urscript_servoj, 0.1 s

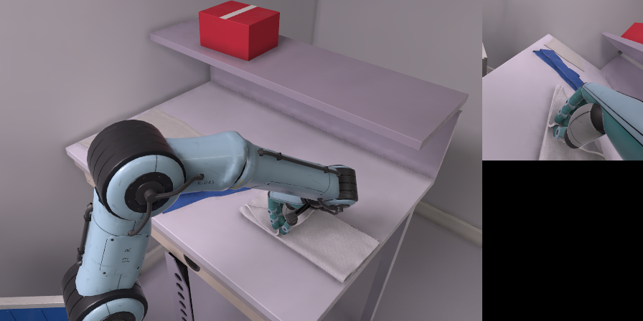R joints -27 0 11 111 44 69 -116, 588 323 29, -3 5 -100, -54 84 6, 6, tips 18 42 148, 25 64 149, 5 67 150, -15 72 144, -33 72 130. Camera 457 -380 788, 3 79 -61, 100 -4 0
servoj([-0.4719, 0.0075, 0.1953, 1.9415, 0.7684, 1.2035, -2.0314])
rq_move(241)
set_thumb([0.018, 0.042, 0.148])
set_index([0.025, 0.064, 0.149])
set_middle([0.005, 0.067, 0.150])
set_ring([-0.015, 0.072, 0.144])
set_little([-0.033, 0.072, 0.130])

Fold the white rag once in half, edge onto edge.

servoj([-0.4663, 0.0102, 0.2016, 1.9446, 0.7999, 1.2120, -2.0550])
rq_move(255)
set_thumb([0.018, 0.047, 0.148])
set_index([0.025, 0.058, 0.149])
set_middle([0.005, 0.061, 0.150])
set_ring([-0.015, 0.068, 0.144])
set_little([-0.033, 0.067, 0.130])
